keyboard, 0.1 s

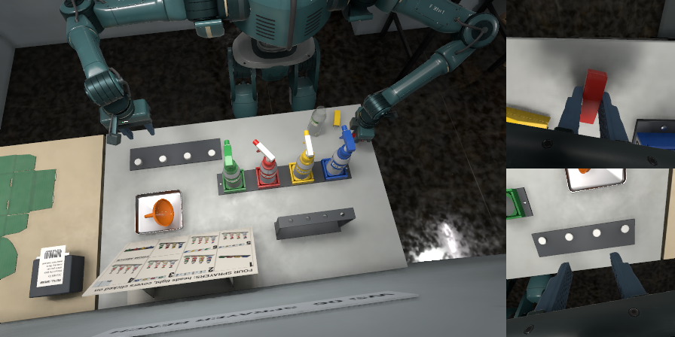R -327 745 380, 0 100 0, -98 0 -21, 50. L 365 996 484, 0 100 0, -8 0 -100, 21. Base. Camera 1021, -1 94 34, 100 1 0

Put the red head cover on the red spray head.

L> a1 r12 w1 x21
